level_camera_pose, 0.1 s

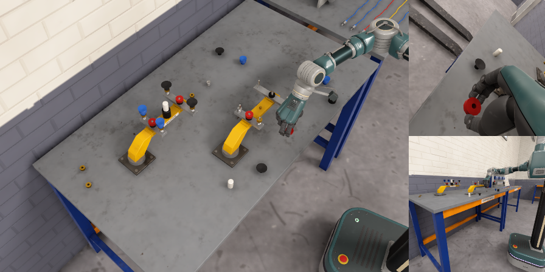R 288 1211 884, -1 100 0, -63 -1 -78, 23, tips 15 26 124, 24 65 125, 7 64 125, -10 41 60, -21 40 54. Base. Camera 2155, -1 82 58, 100 2 0
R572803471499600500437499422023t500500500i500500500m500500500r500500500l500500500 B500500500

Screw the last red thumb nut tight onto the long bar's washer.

R570791476499600500440500420008t500505499i500497499m500498499
